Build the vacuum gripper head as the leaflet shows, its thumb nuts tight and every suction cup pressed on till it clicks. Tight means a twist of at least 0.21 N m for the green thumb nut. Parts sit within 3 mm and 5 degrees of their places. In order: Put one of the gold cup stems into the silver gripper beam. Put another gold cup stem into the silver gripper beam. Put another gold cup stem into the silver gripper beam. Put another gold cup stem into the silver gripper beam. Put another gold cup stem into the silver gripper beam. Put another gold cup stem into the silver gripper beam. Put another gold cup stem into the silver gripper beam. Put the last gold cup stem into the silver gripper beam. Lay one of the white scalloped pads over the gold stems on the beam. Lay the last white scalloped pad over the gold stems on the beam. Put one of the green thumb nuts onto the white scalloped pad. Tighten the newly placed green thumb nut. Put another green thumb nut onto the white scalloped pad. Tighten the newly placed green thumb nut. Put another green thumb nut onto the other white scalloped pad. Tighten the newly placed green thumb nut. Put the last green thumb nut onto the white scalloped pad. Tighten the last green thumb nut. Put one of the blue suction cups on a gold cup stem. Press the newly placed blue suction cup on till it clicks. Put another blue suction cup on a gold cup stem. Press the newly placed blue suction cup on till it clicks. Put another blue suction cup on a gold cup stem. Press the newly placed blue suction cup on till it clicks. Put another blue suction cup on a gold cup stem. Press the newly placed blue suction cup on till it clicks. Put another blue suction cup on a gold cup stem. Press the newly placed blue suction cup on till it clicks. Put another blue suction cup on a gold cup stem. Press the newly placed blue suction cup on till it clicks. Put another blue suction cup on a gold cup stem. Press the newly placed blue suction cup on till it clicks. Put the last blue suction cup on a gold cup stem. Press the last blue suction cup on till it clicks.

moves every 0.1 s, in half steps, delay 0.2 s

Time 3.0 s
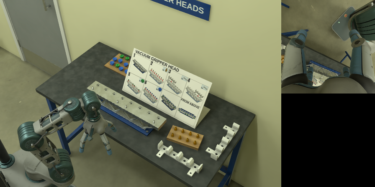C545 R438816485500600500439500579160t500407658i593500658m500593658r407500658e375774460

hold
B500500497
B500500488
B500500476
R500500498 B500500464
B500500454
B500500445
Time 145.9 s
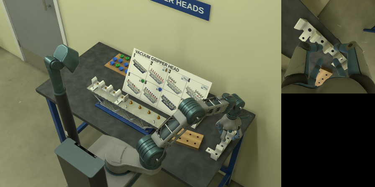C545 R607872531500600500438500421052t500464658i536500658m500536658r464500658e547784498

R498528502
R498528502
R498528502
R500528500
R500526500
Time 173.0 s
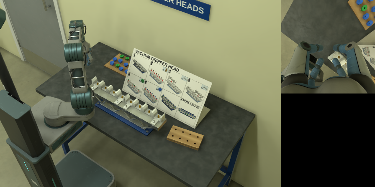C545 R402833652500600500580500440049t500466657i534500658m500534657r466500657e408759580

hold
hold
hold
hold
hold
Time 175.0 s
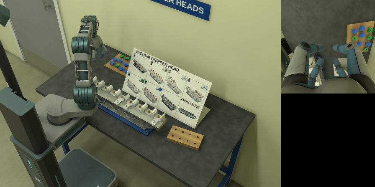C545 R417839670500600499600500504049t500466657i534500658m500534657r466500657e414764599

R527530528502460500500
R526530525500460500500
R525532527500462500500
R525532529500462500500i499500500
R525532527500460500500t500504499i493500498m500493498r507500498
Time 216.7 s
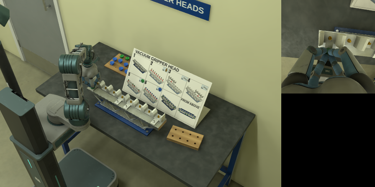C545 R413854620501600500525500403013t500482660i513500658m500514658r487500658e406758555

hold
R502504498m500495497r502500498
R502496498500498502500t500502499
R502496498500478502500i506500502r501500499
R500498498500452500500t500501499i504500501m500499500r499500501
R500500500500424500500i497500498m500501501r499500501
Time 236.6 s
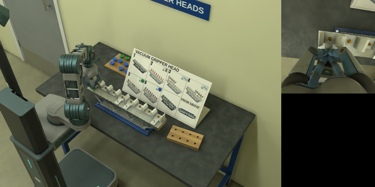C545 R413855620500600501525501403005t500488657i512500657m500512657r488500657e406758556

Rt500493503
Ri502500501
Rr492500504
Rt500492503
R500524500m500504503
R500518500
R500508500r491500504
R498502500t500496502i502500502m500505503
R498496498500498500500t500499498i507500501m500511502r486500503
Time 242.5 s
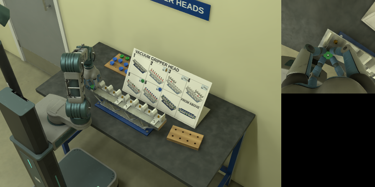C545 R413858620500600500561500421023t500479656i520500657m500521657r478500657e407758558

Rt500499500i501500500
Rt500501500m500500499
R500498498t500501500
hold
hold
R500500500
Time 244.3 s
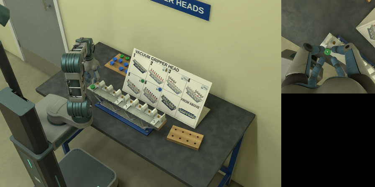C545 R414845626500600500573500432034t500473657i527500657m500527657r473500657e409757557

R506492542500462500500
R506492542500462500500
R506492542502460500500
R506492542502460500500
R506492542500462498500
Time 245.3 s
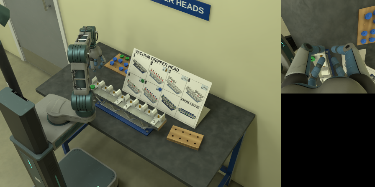C545 R417841648500600500600500497036t500473657i527500657m500527657r473500657e413760578

R510504545500462498500
R513504549503460496500
R516508552501460496500
R518510552501462496500
R520514553501462496500
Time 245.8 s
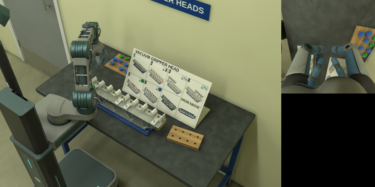C545 R420842659501600500594499533036t500473657i527500657m500527657r473500657e414763589

R523516551501462496500
R523518551501460496500e504524544
R523520551503460494500e504526544
R523520549503462494500
R523520549501462494500
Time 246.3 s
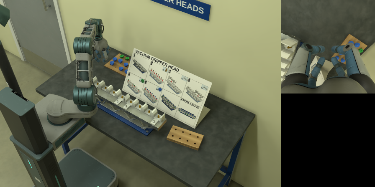C545 R425845672503600500579497561036t500473657i527500657m500527657r473500657e415767602

R525522552501460496500
R525520552501460496500
R525518550503462496500
R523520551503462494500
R525520552501462494500
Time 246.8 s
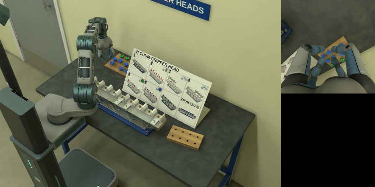C545 R432851686506600503549494587036t500473657i527500657m500527657r473500657e417773614

R525520550501460496500
R523520549501460496500
R523520551501462494500
R523520551501462494500
R523520549503460496500
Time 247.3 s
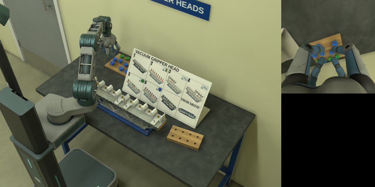C545 R438856700508600506515493599036t500473657i527500657m500527657r473500657e419780626

R525522548503460496500
R525524548501464496500
R525536550501470496500
R527548552503478496500e509556547
R529560550502488498500
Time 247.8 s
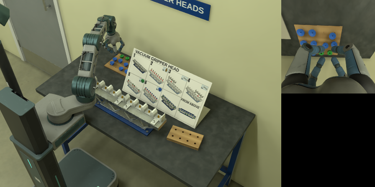C545 R445862713508599509480492598036t500473657i527500657m500527657r473500657e421787638

R528566546
R521556537
R515540525
R510520514
R503508505
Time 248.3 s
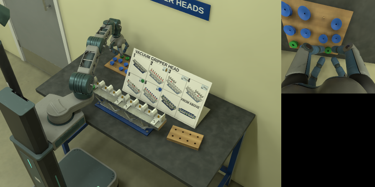C545 R451876725508599510470492595036t500473657i527500657m500527657r473500657e423803650

hold
hold
hold
hold
R500510500
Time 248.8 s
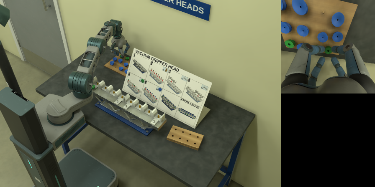C545 R453879727508599511470492595036t500473657i527500657m500527657r473500657e423805652

R502520500
R502524502
R500520502
R500520500
R500520498
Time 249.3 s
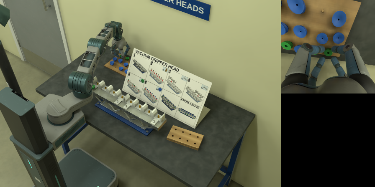C545 R453883727508599511470492595036t500473657i527500657m500527657r473500657e423807653

hold
R500504500
hold
Ri501500501
hold
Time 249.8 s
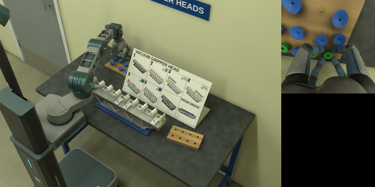C545 R453886727508599511470492595036t500473657i526500657m500527657r473500657e423808653

Ri502500501
hold
Rt500504500i496500500m500496500r504500500
hold
Rt500505500m500496500
Rt500505500i496500500m500496500r504500500
Rt500502500i501500500m500499500r499500500
Rt500503498i494500497m500494497r506500497
Rt500508496i487500494m500487494r513500494
Rt500511494i482500491m500482491r518500491
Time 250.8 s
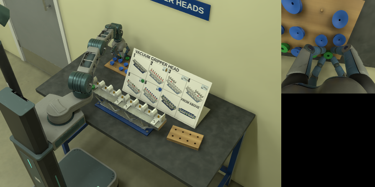C545 R453886727508599511470492595027t500478658i523500657m500524658r476500658e423808653

Ri483500492r517500492
hold
hold
R500482500
R498466500
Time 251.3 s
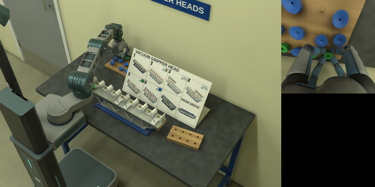C545 R453886727508599511470492595024t500479656i521500656m500523657r478500656e423808653

R499456496
R496456489
R489454473500496500500e502462470
R480450457500492500500e501450451
R475444440500490500500e500436435
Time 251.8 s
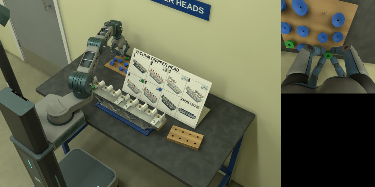C545 R452878726509599511470492595024t500479656i521500656m500523657r478500656e423804651

R471438429498488500500e496428426
R468438425498486500500e493430421
R466440424498486502500
R466446422498488502500
R467448418498488502500
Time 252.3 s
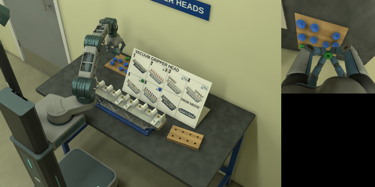C545 R447865713509599512462492592024t500479656i521500656m500523657r478500656e422787634

R468454414498486502500
R470460411500486502500
R471468409500486502500
R472472405498488502500
R472476405498488502500
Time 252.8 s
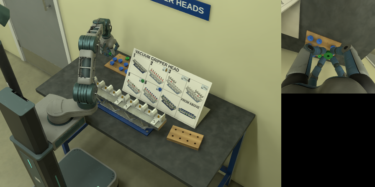C545 R437851689507599513450492586024t500479656i521500656m500523657r478500656e419772611

R472478405498486502500
R474478403498486502500
R474476401498486502500
R474476403498488502500
R474476403498486502500
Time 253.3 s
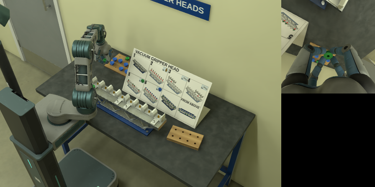C545 R430845664505599514441492580024t500479656i521500656m500523657r478500656e416762586

R480480402498486500500
R489482400498486500500t500508496i484501492m500482491r516501492
R503486401498488502500i484501492r516501492
R517490401498488502500i484501492r516501492
R534496407498490502500i484501492r516501492
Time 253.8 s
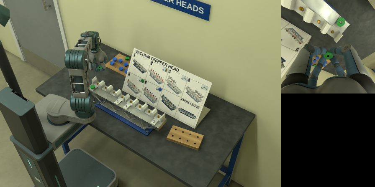C545 R424839639504599515431492572024t500479656i521500656m500523657r478500656e412757560

R546500409498492502500i484501492r516501492
R554504413498492502500i484501493r516501493
R557506415498492500500i484501493r516501493
R557508417500494500500i484502492r516502492
R558510420500494500500i485502492r516502492
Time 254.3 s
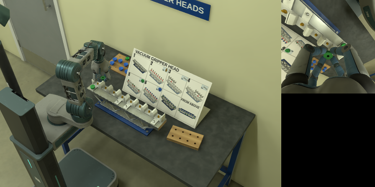C545 R433838614502599514425492566024t500479656i521500656m500522657r478500656e405757540

R558516422498494500500i485502492r516502492
R555526427498494500500i485502492r516502492
R545540446i485502492r516502492
R531548467i485502492r516502492
R517546485i485502492r516502492
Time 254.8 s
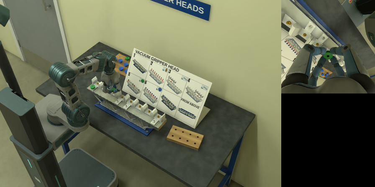C545 R448842593500599514421492561024t500479656i521500656m500522657r478500656e399757536

R507538495t500508497i485502493r516502493
R502522498i485502493r516502493
Ri485502493r516502493
Ri485502492r516502492
Ri485502492r516502492
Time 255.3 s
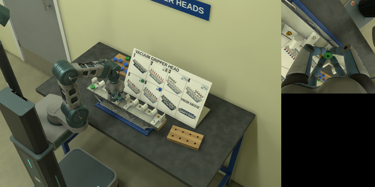C545 R453852588500599514421492561024t500479656i521500656m500522656r478500656e402756538

Ri485502492r516502492
Ri485502493r516502492
Ri485502493r516502492
Ri485502493r516502492
Ri485502492r516502492
R500502500i485502492r516502492
R502504502i485502492r516502492
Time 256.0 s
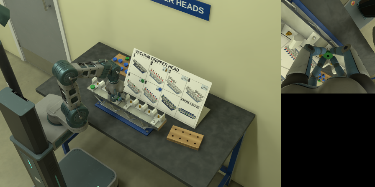C545 R453852588501599514421492561024t500479656i521500656m500522656r478500656e402756538

R502506502i485502493r516502492
R502508500i485502493r516502492
R500508500i485502493r516502492
Ri485502493r516502492
Ri485502492r516502492
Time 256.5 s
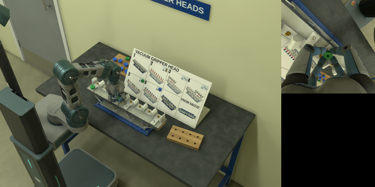C545 R453854589501599514421492561024t500479656i521500656m500522656r478500656e403756539

Ri485502492m499483491r516502492
Ri485502492m499483491r516502492
Ri485502493m499483491r516502492
Ri485502493m499483492r516502492
Ri485502493m499483492r516502492
Ri485502493m499483492r516502492
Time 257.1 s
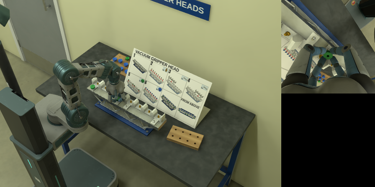C545 R453854589501599514421492561024t500479656i521500656m500522656r478500656e403756539

Ri485502493m499483492r516502492
R500502500i485502493m499483492r516502492
R498504500i485502492r516502492
R498506500i485502492r516502492
R500508500i485502492m499483491r516502492
R502508500i485502493m499483491r516502492
R500508500i485502493m499483491r516502492
